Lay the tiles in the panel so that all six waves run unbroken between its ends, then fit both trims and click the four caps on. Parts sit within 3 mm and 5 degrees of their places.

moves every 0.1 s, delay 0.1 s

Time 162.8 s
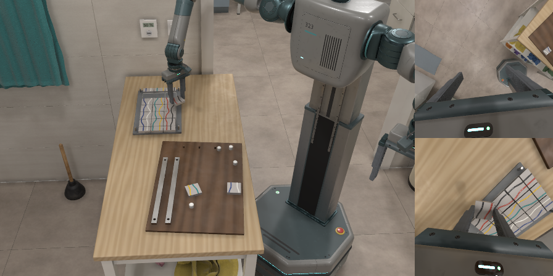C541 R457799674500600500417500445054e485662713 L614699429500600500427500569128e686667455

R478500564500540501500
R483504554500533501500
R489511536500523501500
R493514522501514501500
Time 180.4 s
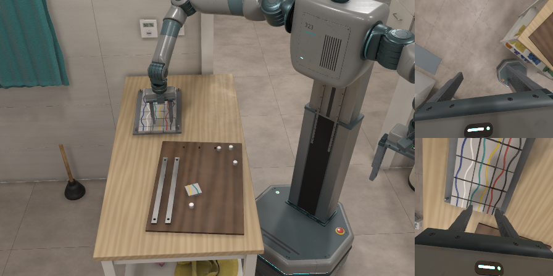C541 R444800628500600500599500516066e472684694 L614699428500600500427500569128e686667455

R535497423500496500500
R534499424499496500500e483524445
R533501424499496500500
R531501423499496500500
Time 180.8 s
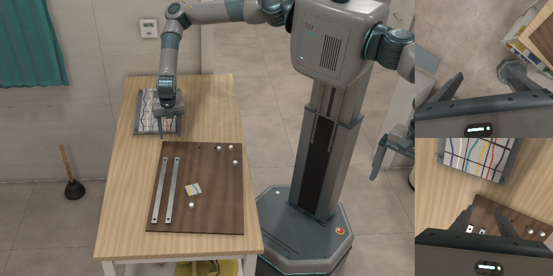C541 R454800604500600500598500520066e466692679 L614699428500600500427500569128e686667455

R530500422500496500500
R530500423500496500500
R531500424500496500500
R531500426500496500500e501518428
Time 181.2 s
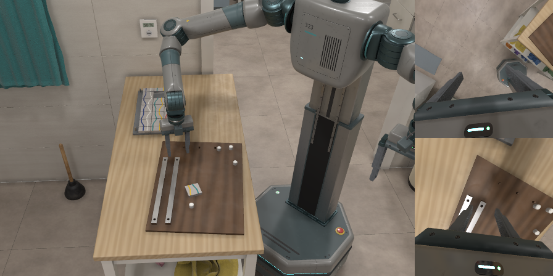C541 R465801574500600500597500525066e462701656 L614699428500600500427500569128e686667455

R531499427499496500500e504514427
R530498427499496500500
R528498429499497500500
R524499439500497500500
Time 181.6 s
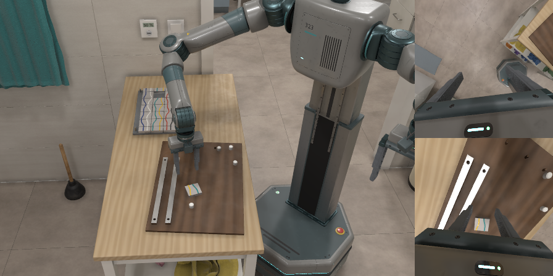C541 R475801549500600500595500530066e463706632 L614699428500600500427500569128e686667455

R519500451
R513503469499498501500
R507506483
R503506494
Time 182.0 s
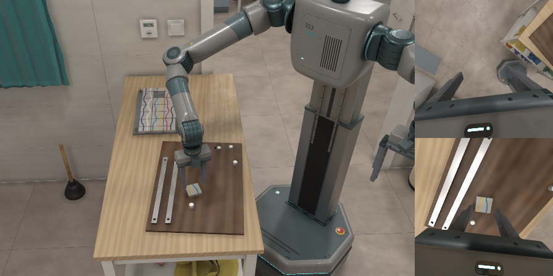C541 R481801532500600500595500532066e467709614 L614699428500600500427500569128e686667455

R500504499
R500501501500500500500
R500500501
hold
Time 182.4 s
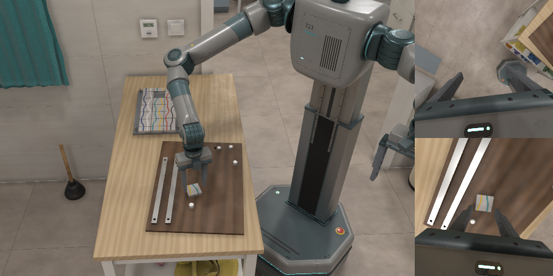C541 R481803531500600500595500533066e468710612 L614699428500600500427500569128e687667455

hold
hold
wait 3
R499500502
R499500503
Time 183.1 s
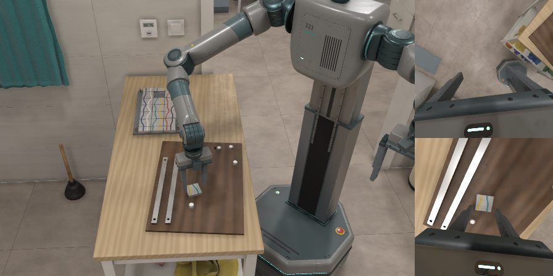C541 R481803531500600500595500532066e468710612 L614699428500600500427500569128e687667455

hold
hold
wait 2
R500503501
R501508501
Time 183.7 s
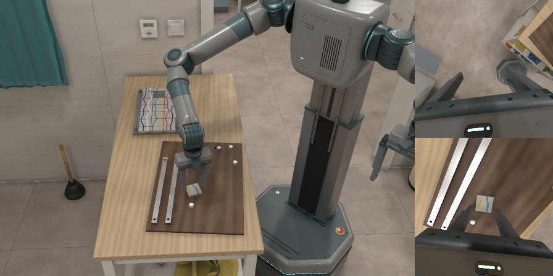C541 R481803531500600500595500532066e468711612 L614699428500600500427500569128e687667455

R501513501
R501515501
R500513500
R500511500
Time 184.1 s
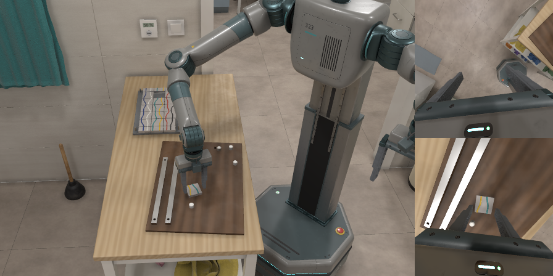C541 R481807531500600500595500532066e469712611 L614699428500600500427500569128e687667455

R499507501
R500504501
hold
hold
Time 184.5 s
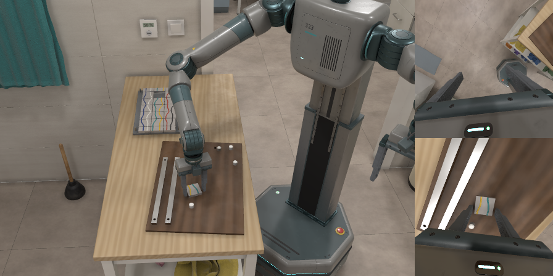C541 R481810531500600500595500532066e470714611 L614699428500600500427500569128e687667455

R500499501500500500480
hold
hold
hold
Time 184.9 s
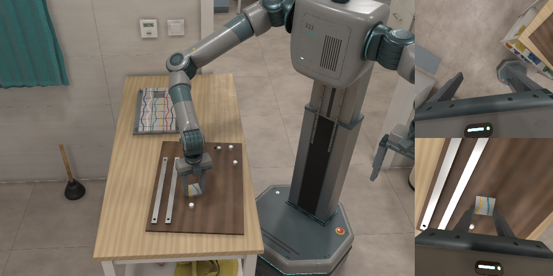C541 R481810531500600500595500532054e470714611 L614699428500600500427500569128e687667455

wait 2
R500492502
R500485503
R499474507499503500500
R496469515500508500500
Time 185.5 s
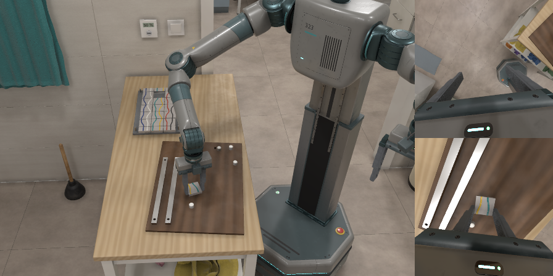C541 R481808531500600500595500532054e469713611 L614699428500600500427500569128e687667455

R490472531500518500500
R485481547500528499500
R481491564500537499500
R479497574500542499500
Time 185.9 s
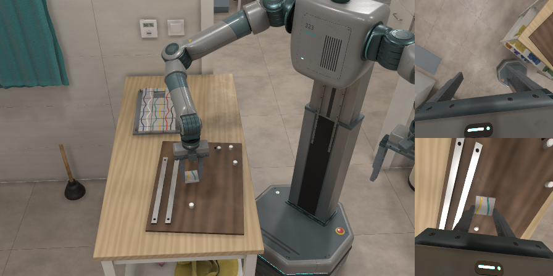C541 R478799542500600500599500510054e465709621 L614699428500600500427500569128e687667455

R477499579500544500500
R477499580500545500500
R478498580501545500500e501485573
R480496580501545500500e504480571
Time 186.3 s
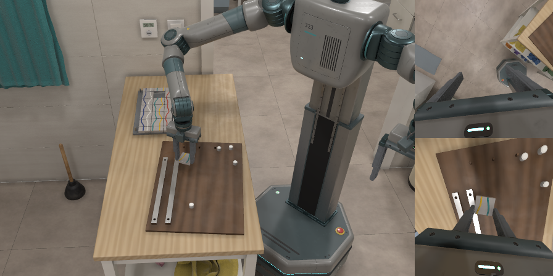C541 R470799568500600499591500459054e463707647 L614699428500600500427500569128e687667455

R481497580501545500500e507477569
R481498579500545500500
R480500580500545500500
R478500581500545499500
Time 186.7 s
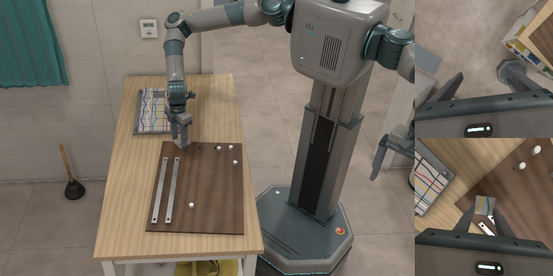C541 R464798592499600500563500422054e466700672 L614699428500600500427500569128e686667455

R477500581500545499500
R475499579500546500500
R477498577501545500500
R478497576501545500500
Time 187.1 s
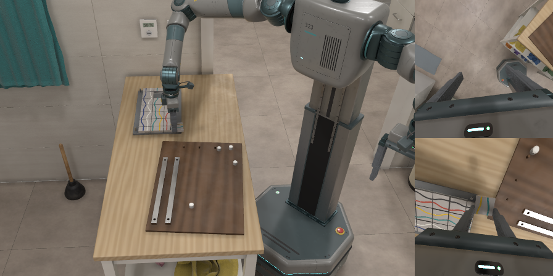C541 R456799623500600500507500400054e472689692 L614699429500600500427500569128e686667455

R479498575501545500500
R479500576501545500500
R478499577501545501500
R476498579500545501500
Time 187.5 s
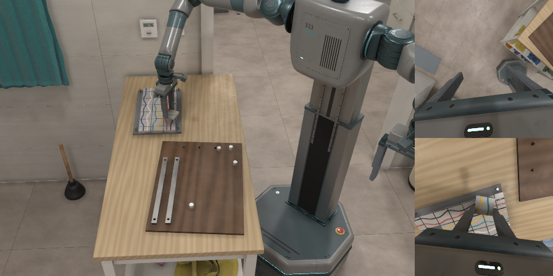C541 R449799648501600500454500411054e479678705 L614699429500600500427500569128e686667455

R477496579500545501500
R478495579500545500500
R479495578500545500500
R479498577501543500500
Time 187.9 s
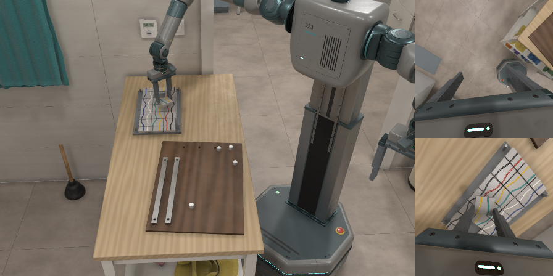C541 R441798675500600500415500447054e484668711 L614699429500600500427500569128e686667455

R482502569501538501500
R485507556501531501500
R490511538501521501500
R495514523501513500500
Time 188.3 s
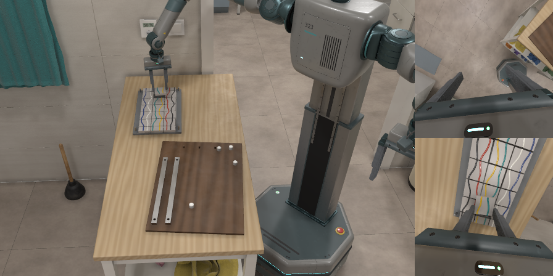C541 R435799698500600500401500488054e485665713 L614699429500600500427500569128e686667455

R499512511
R501509505500502500500
hold
hold
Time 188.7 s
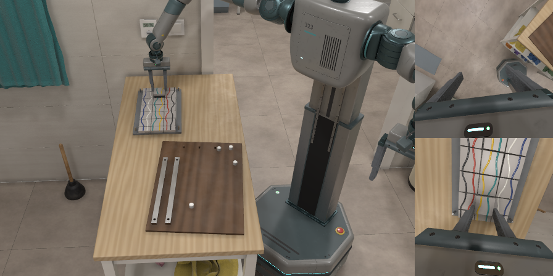C541 R434804702501600501400501496054e484668712 L613699429500600500427500569128e686667455

hold
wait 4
R502498499
hold
R502498499
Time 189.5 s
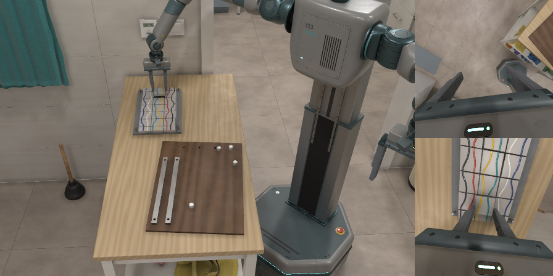C541 R434804702500600500400500496054e484668712 L614699429500600500427500569128e686667455

hold
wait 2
R500502500
R499506500
R499509501
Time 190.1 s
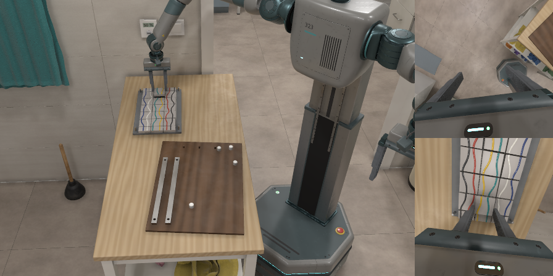C541 R434804701500600500400500496054e484668712 L614699429500600500427500569128e686667455

R500510501
R500507501
R501505501
hold
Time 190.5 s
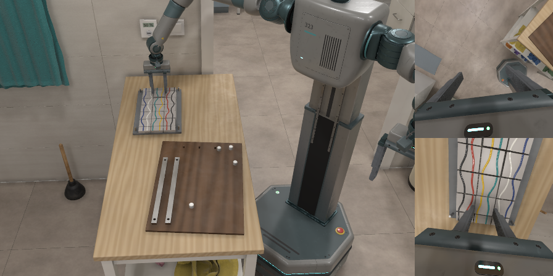C541 R434808702500600500400500496054e483671711 L614699429500600500427500569128e686667455

R501500500500501500515
R501499500500501500503
hold
hold
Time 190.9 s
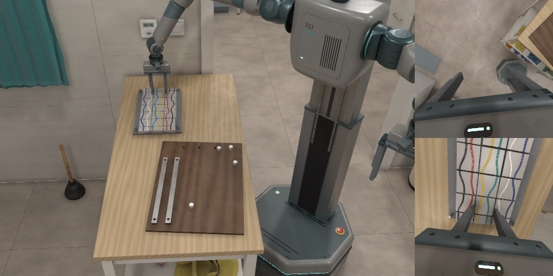C541 R434808702500600500400500497057e483672711 L614699429500600500427500569128e686667455

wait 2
R501494500
R502488499500499501474
R501481494500496501500
R502479485500492500500
R504482466500483500500
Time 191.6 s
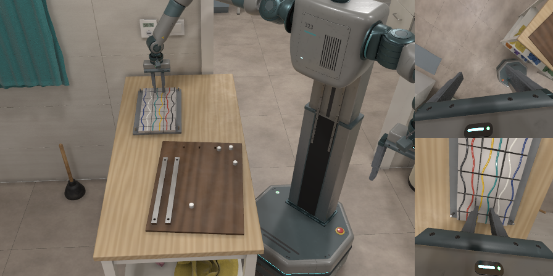C541 R434805701500600500400500496031e484669711 L614699429500600500427500569128e686667455

R507490446499475500500
R508496430499467500500
R507500423500462500500
R506501420500460500500
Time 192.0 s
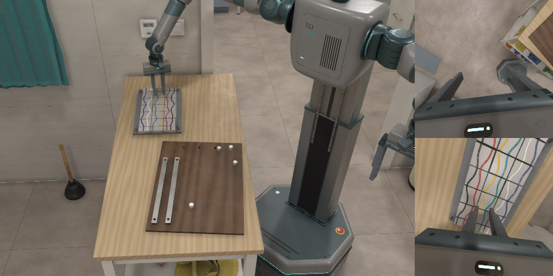C541 R435801686500600500404500470031e484668711 L614699429500600500427500569128e686667455

R506500419500460500500
R506499418500460500500e482529474
R507499416500459500500e481531469
R507497413499458500500e479532463
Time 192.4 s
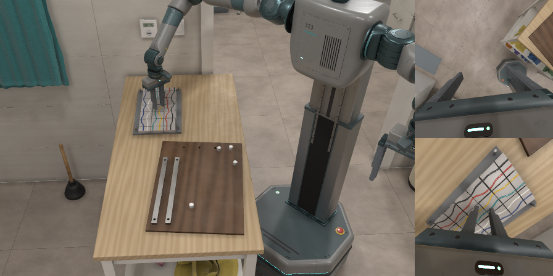C541 R437802658500600500428500430031e479677705 L614699429500600500427500569128e686667455

R509495409499457500500e478534457
R509495412500459500500e479531454
R510495413500460500500
R510497414500460500500
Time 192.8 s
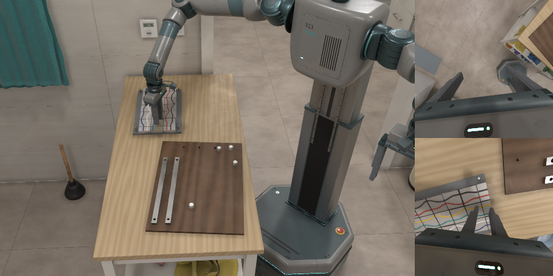C541 R439801628500600500470500405031e472688692 L614699428500600500427500569128e686667455

R510498415499460500500
R508499415499460500500
R507499415499460501500
R506499416500460501500
